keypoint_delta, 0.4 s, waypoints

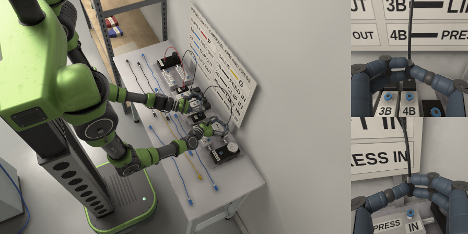R 271 1185 708, 98 10 19, 20 -8 -98, 3, tips 0 -9 127, 12 11 131, -12 12 131. L 155 1185 876, 90 7 42, 41 10 -91, 4, tips 0 10 127, 12 -11 131, -12 -11 131. Base. Camera 2105, 0 84 54, 100 0 0

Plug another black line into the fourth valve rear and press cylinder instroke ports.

R500544499502495496500496504t500510494i500490494m500489493 L499544500498495505502496497t500490496i500516489m500518485 B500500500
